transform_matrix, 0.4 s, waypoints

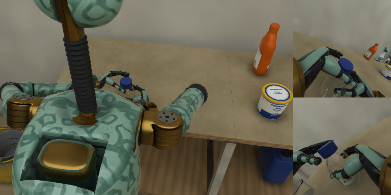R 452 -4 74, 25 95 -17, 97 -26 0, 61, tips 14 4 105, 19 77 105, 4 78 105. L 454 3 131, 8 -95 -31, -100 -8 0, 81, tips 13 10 103, 20 -87 105, 5 -88 105. Camera -389 -198 892, 71 10 -70, 15 -99 2
right matrix: 0.047 0.966 0.253 0.452 0.164 -0.258 0.952 -0.004 0.985 -0.003 -0.170 0.074; gripper: 0.061; thumb: 0.014 0.004 0.105; index: 0.019 0.077 0.105; middle: 0.004 0.078 0.105
left matrix: 0.024 -0.997 0.078 0.454 -0.307 -0.082 -0.948 0.003 0.951 -0.001 -0.308 0.131; gripper: 0.081; thumb: 0.013 0.010 0.103; index: 0.020 -0.087 0.105; middle: 0.005 -0.088 0.105

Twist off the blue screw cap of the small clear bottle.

right matrix: 0.050 0.966 0.253 0.452 0.169 -0.258 0.951 -0.004 0.984 -0.005 -0.176 0.071; gripper: 0.047; thumb: 0.016 0.056 0.087; index: 0.018 0.043 0.099; middle: 0.004 0.058 0.102
left matrix: 0.025 -0.997 0.078 0.454 -0.307 -0.082 -0.948 0.003 0.951 0.000 -0.308 0.131; gripper: 0.071; thumb: 0.013 0.002 0.105; index: 0.020 -0.078 0.106; middle: 0.006 -0.081 0.105
